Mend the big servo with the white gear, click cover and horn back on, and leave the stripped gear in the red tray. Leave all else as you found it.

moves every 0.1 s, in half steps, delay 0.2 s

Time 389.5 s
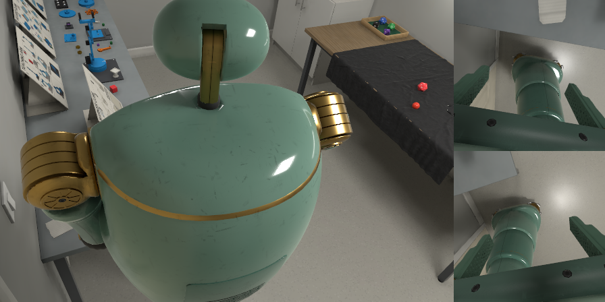C545 R521756468500600501594499534110e580675444 L433768441503600500593497536110e443697373

hold
R500486500501500501500 L494488503503502500500
R498464504504500502500 L484468506506502503500
R500434508507500502500 L471442513508504503500
R502408509510500502500 L462420521512508505500
R500396508511500503500 L458406525515510505500
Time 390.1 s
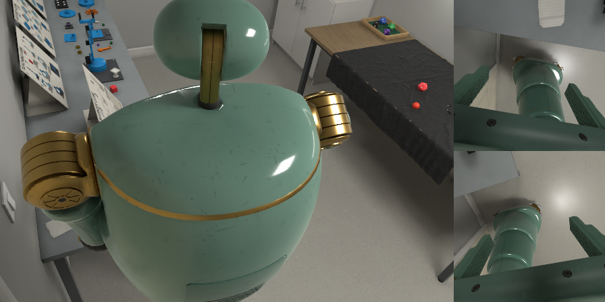C545 R521749468499600504594499534110e583673445 L430761442502600504594497534110e443697372

R494392508511500503500 L455398525517508504500
R491394511511500503500 L453398523517508504500
R492394515511502503500 L451398526515510505500
R496392514511502503500 L449400524515510505500e482492525
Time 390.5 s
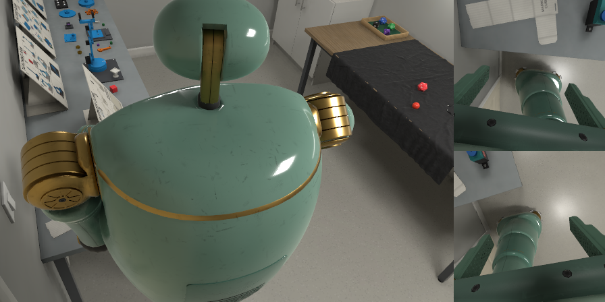C545 R520726470496599513594499534110e588664449 L420740448500599516596496528110e442697372

R499390511511500503500 L448402523517508504500
R498390513511500503500 L449400521517508504500
R495388515511500503500 L452400524517508504500
R493394517511500503500 L451398526517508504500
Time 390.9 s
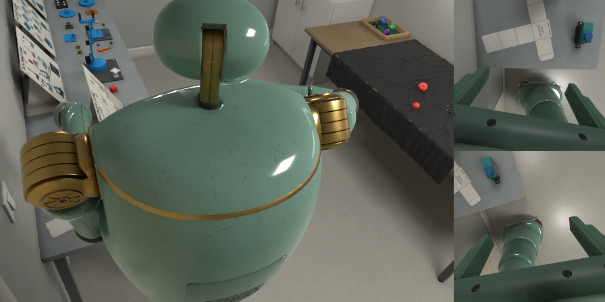C545 R519700474493597523594499533110e591654454 L408716453498595530598496520110e439695378

R493406517510500505500 L449396527517510504500
R494428511507500502500 L453402523515508502500
R496452504504500502500 L461412516514508504500
R497474500503500500500 L473432511511506503500e484476536
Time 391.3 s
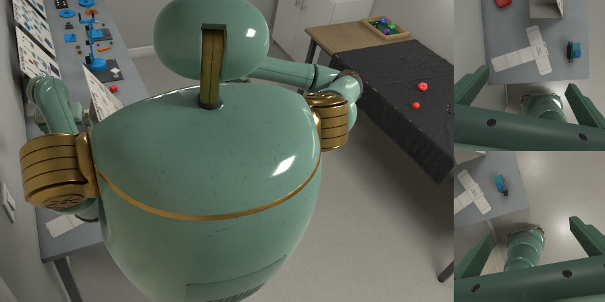C545 R518684476491595529594499533110e591644458 L399698458499592540599496513110e436689390

L483454508507504502500
R501496499 L488474505
L494490503503500500500
L500498500
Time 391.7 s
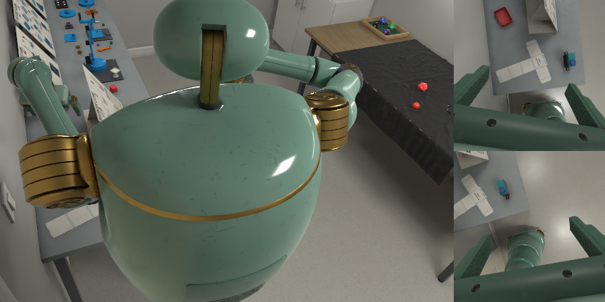C545 R518680476490595530594499533110e590642459 L394687460499589546599496510110e433684396

hold
hold
hold
R499500499
R497506497 L500504500
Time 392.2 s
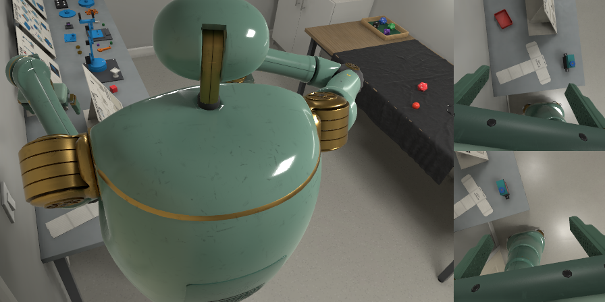C545 R518680476491595530594499533110e590642459 L394687460499589546599496510110e433685396

R497514494e500504503 L499512501e499510501
R499522496e503506503 L499522499e500522503
R499528499e503514503 L500528500e501530504
R500534500e503524503 L500534500e500536503
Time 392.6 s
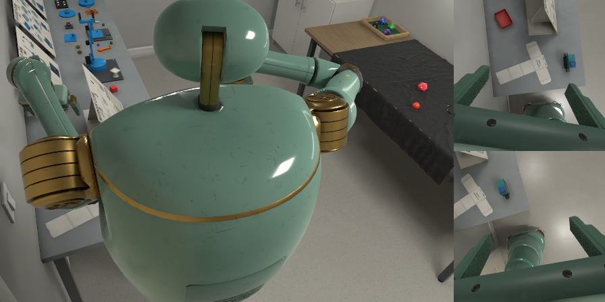C545 R517683476491595530594499533110e590643460 L394690460499589546599496510110e433687396

R500542500e504532502 L500544500e499542499
R501550499e503536500 L501552499e496548493
R500550500e503538500 L501550499e496548493
R499548499e501538501 L499546499e497544497
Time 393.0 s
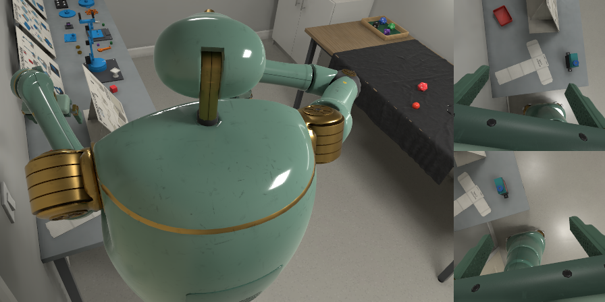C545 R517693476491595530594499533110e591649460 L394699461499589546599496510110e433696395

R499542499e501534501 L500542500e499542501
R501540499e501536501 L500542500e500542503
R501542499e501538501 L500542500e500542503
R500538500e501536501 L501538499e501540504
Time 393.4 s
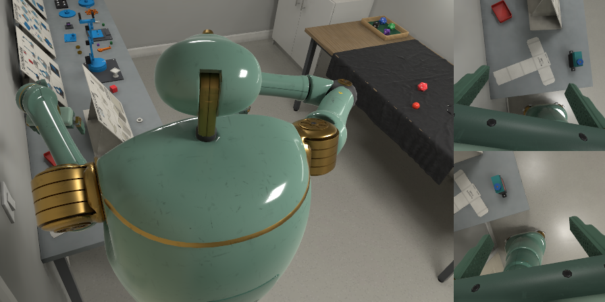C545 R517703476490595530594499533110e591657461 L394709461499589546599496510110e432706395

R500540500e501536501 L501540499e500542503
R500544500e501538501 L500544500e500544503
R500542500e501538501 L499542499e501542504
R500542500e501538501 L499542499e500542503
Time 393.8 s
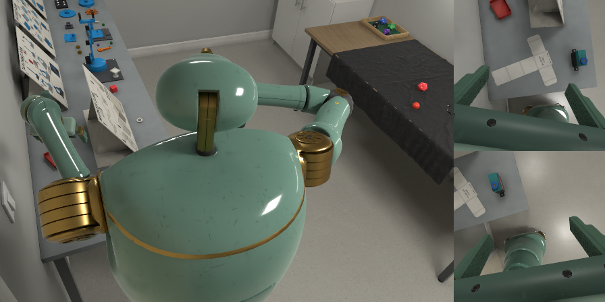C545 R517713476491595530594499533110e591665461 L394719461499589546599496510110e433715395

R500542497e501538501 L500542500e500542503
R500540497e501538504 L501540499e501542504
R500540500e501538504 L501542499e501542504
R500540500e501538504 L500540500e501542504
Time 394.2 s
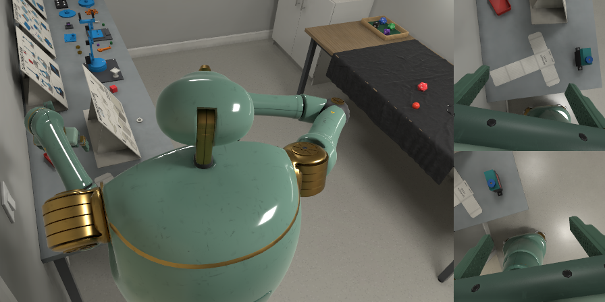C545 R517721476490595530594499533110e591673462 L394727461499589546599496510110e433724396

R500542500e501538504 L500542500e501542504
R501542499e501538504 L499540499e503542506
R500540500e501538504 L500542497499500499500e503542506
R499540499e500538506 L501542499e501542504
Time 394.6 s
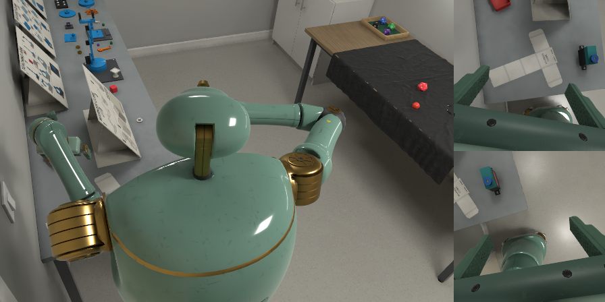C545 R517730476491595530594499533110e591682463 L394736461499589546599496510110e433734396

R499542499e500538506 L500542500e501544504
R500540500e501538504 L500540500e504542507
R500542500e501538504 L500540500e504544504
R501538499e500536506 L500538500e505542506
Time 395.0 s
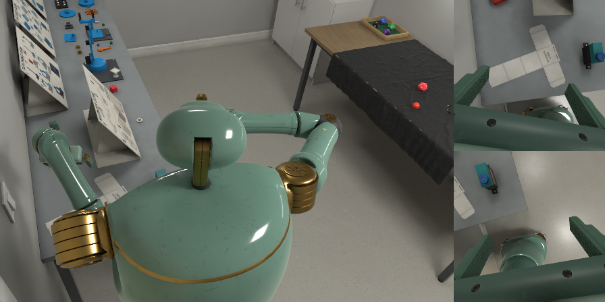C545 R517740476490595530594499533110e591690464 L394746461499589546599496510110e434743397

R500540497e500538506 L500540500e505544506
R500540500e500538506 L501540499e505544506
R500540500e501536507 L500540500e504544507
R501536499e501534507 L500536500e508542512
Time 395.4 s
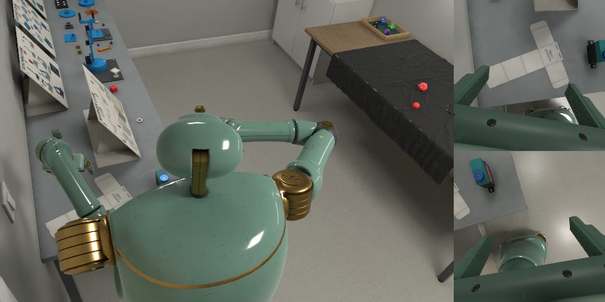C545 R517749476490595530594499533110e591698465 L394755461499589546599496510110e435752399

R501532499e500532508 L500532500e513538518
R500524500e500526508 L500524497e515530519
R499516499e500516506 L500516497e509520513
R499508499e500504503 Le504510504
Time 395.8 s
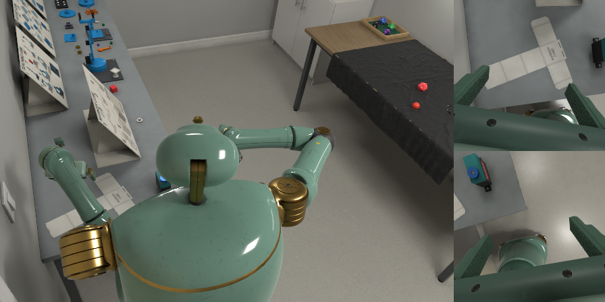C545 R517755476490595530594499533110e591705467 L394761461499589546599496510110e437760402

R500502497
hold
hold
R500502500 L500502500
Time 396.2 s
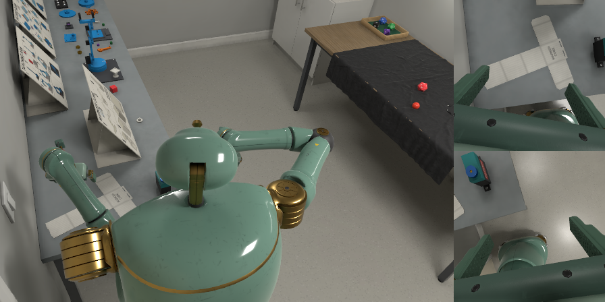C545 R517755476490595530594499533110e591705467 L394762461499589546599496510110e437761403

L500502500501500501500 B500499501
B499497503
B499495507
B498492511
B497489515
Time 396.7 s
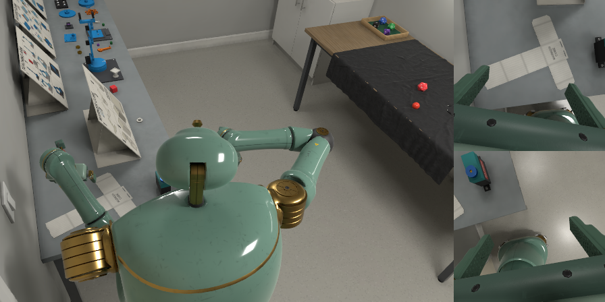C545 R517756476490595530594499533110e591705468 L394762460498589546599496510110e437761401

B497486518
L501498499 B496483521
B495480525
B495477529
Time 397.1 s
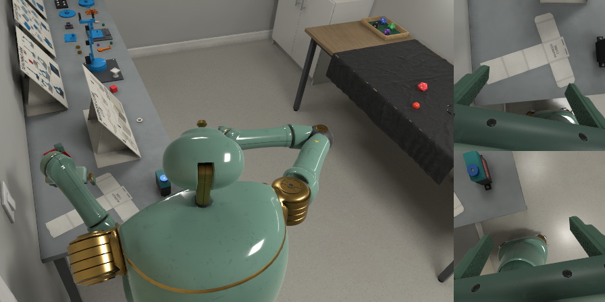C545 R517756477489595530593499538110e591705474 L395762456496589546599496515110e442761399

B495475531
B494473534
B494470539
B494468542
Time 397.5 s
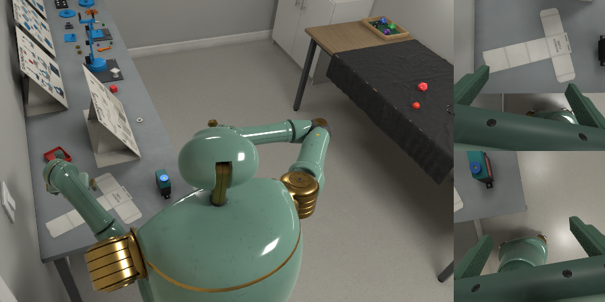C545 R518756480486595529589499546110e592705483 L398762447492589546597496524110e450761395

B493465544
B492462547
B492461549
B492460551
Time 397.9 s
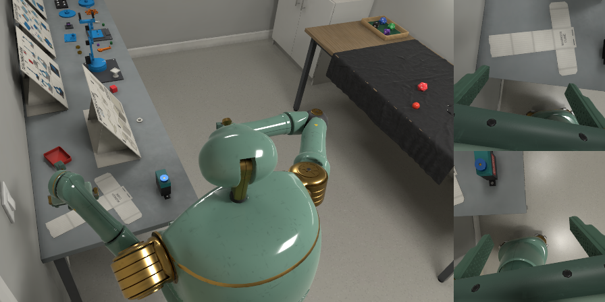C545 R517756484483595527582499557110e590705497 L402762436487589544593496536110e461761390

B492457555
B491455557
B491454558
B491451561
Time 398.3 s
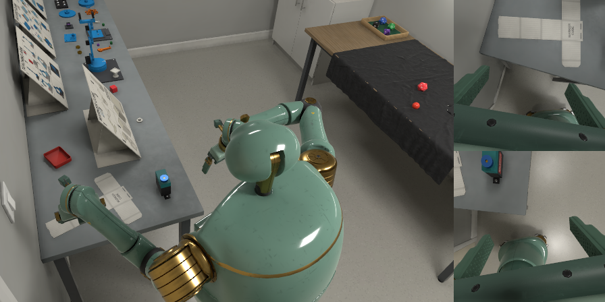C545 R517756489478595523571499570110e586705513 L412762421479589541585496552110e476761387

B491451562
B490449565
B490449565
B490447566
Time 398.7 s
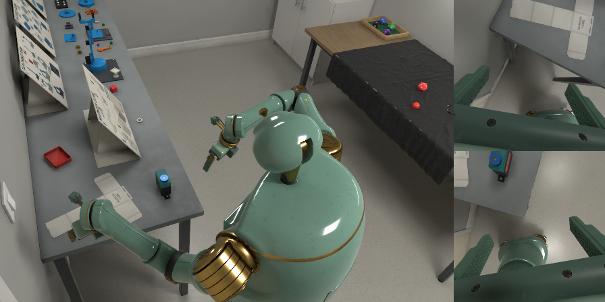C545 R515756493475595519558499581110e579705530 L423762410472589537576496565110e493761386

B490447566
B490446569
B490445569
B490445570
